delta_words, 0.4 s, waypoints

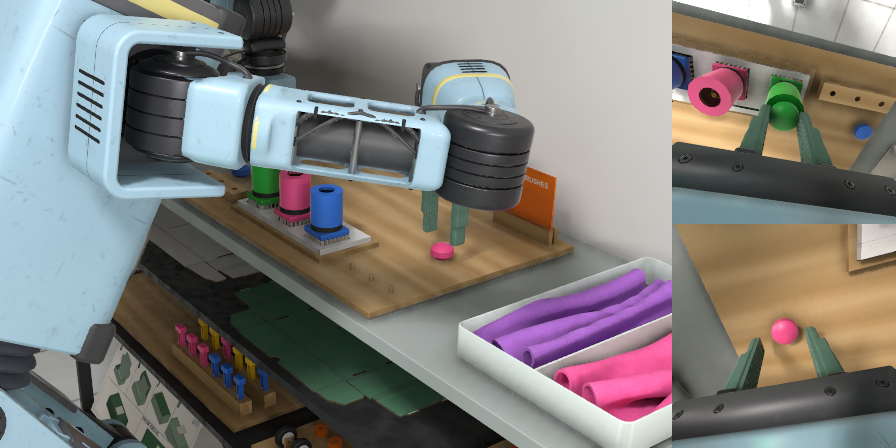R 155 556 1329, 0 100 0, -57 0 82, 50. L -108 491 1509, 0 100 0, -56 0 83, 32. Base. Camera 612, 0 38 92, 100 0 0

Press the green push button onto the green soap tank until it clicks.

R right 0 L down 11 tipaway 0 close 7 B500500500
